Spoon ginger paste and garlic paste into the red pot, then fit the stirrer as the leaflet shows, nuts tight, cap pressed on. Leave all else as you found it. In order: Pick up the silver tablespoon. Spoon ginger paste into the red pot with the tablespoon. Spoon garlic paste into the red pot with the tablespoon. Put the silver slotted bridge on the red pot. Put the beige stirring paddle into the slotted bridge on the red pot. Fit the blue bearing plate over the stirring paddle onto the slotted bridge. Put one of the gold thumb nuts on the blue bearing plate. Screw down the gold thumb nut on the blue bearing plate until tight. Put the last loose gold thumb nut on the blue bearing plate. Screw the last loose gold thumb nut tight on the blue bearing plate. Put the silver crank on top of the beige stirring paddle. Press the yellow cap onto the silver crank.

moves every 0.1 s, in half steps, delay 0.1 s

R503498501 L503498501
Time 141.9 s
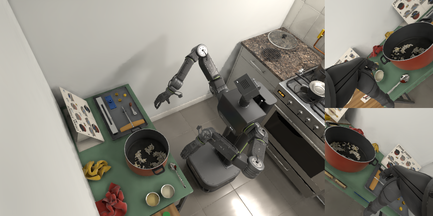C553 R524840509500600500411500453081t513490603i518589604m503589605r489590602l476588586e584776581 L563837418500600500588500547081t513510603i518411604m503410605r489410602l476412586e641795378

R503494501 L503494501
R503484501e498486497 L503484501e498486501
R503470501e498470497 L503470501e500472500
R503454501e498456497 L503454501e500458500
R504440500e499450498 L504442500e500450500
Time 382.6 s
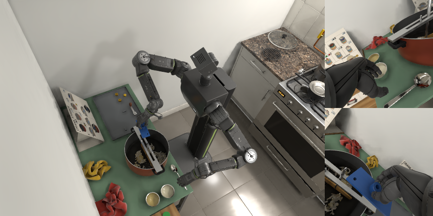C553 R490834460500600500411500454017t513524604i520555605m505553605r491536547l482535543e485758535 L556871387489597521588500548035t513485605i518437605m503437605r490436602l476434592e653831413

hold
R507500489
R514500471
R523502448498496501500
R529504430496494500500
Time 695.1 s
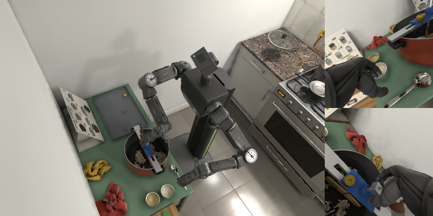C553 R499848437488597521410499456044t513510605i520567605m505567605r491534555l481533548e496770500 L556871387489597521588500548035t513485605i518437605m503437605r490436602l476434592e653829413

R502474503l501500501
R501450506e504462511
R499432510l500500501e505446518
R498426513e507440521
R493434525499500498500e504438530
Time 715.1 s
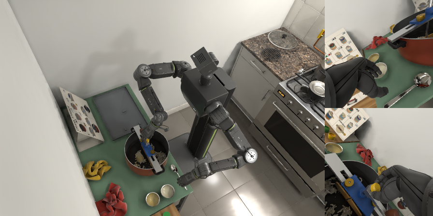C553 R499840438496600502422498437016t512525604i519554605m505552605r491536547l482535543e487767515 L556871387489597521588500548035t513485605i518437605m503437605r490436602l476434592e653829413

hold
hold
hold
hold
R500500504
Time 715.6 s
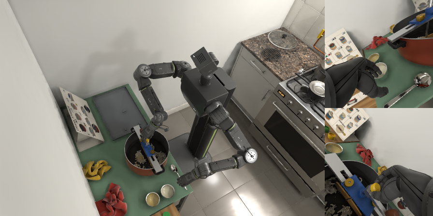C553 R499840438496600502422498437016t512525604i519554605m505552605r491536547l482535543e487767515 L556871387489597521588500548035t513485605i518437605m503437605r490436602l476434592e653829413

R498502504
R496502505503500501500
R496502505
hold
hold
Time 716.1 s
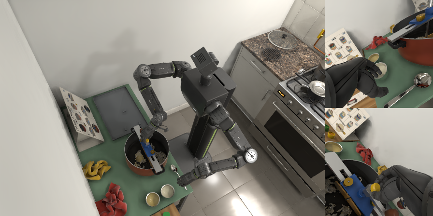C553 R498840438495600503422499437016t512525604i519554605m505552605r491536547l482535543e487767515 L556871387489597521588500548035t513485605i518437605m503437605r490436602l476434592e653829413

hold
hold
hold
hold
hold
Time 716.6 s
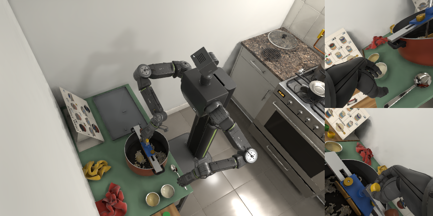C553 R498840438495600504422499437016t512525604i519554605m505552605r491536547l482535543e487767515 L556871387489597521588500548035t513485605i518437605m503437605r490436602l476434592e653829413

hold
hold
hold
hold
Ri500495499
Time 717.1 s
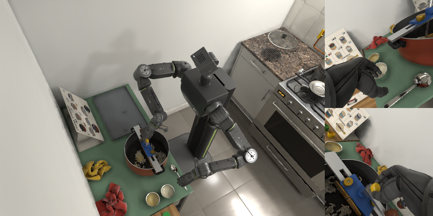C553 R498840438495600504422499437016t512525604i519554605m505552605r491536547l482535543e487767515 L556871387489597521588500548035t513485605i518437605m503437605r490436602l476434592e653829413

hold
hold
hold
hold
hold
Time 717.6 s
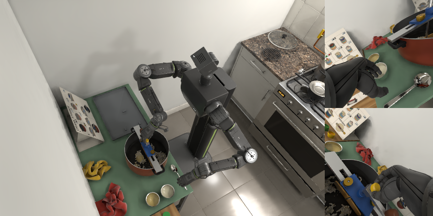C553 R498840438495600504422499437015t512525604i520554605m505552605r491536547l482535543e487767515 L556871387489597521588500548035t513485605i518437605m503437605r490436602l476434592e653829413

hold
hold
hold
hold
hold
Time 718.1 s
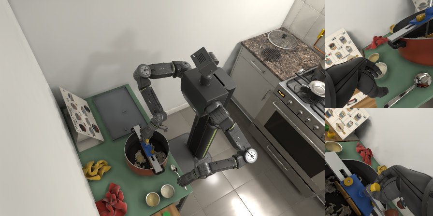C553 R498840438495600504422499437015t512525604i520554605m505552605r491536547l482535543e487767515 L556871387489597521588500548035t513485605i518437605m503437605r490436602l476434592e653829413

hold
hold
hold
hold
hold
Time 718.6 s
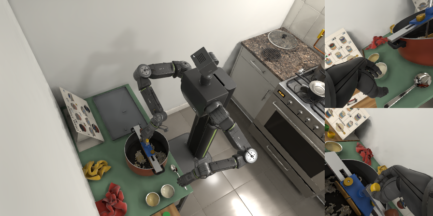C553 R498840438495600504422499437015t512525604i520554605m505552605r491536547l482535543e487767515 L556871387489597521588500548035t513485605i518437605m503437605r490436602l476434592e653829413

hold
hold
hold
hold
hold
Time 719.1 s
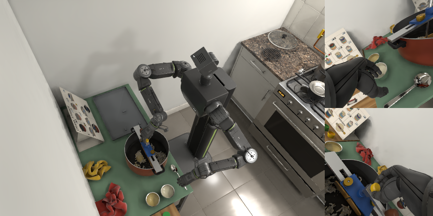C553 R498840438495600504422499437015t512525604i520554605m505552605r491536547l482535543e487767515 L556871387489597521588500548035t513485605i518437605m503437605r490436602l476434592e653829413

hold
hold
hold
hold
hold
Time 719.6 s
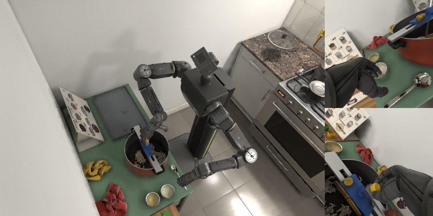C553 R498840438495600504422499437015t512525604i520554605m505552605r491536547l482535543e487767515 L556871387489597521588500548035t513485605i518437605m503437605r490436602l476434592e653829413

hold
hold
hold
hold
hold
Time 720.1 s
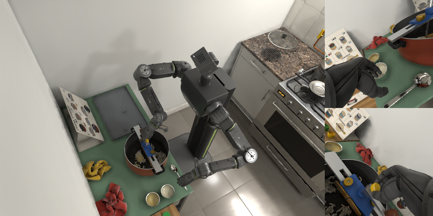C553 R498840438495600504422499437015t512525604i520554605m505552605r491536547l482535543e487767515 L556871387489597521588500548035t513485605i518437605m503437605r490436602l476434592e653829413

hold
hold
hold
hold
hold
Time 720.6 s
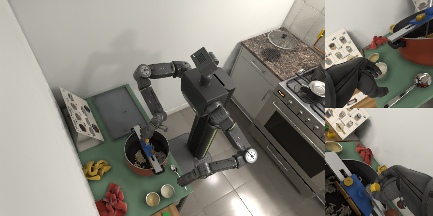C553 R498840438495600504422499437015t512525604i520554605m505552605r491536547l482535543e487767515 L556871387489597521588500548035t513485605i518437605m503437605r490436602l476434592e653829413

R501500502501500502500
R501504502
R501506502
R502508503
R502508503
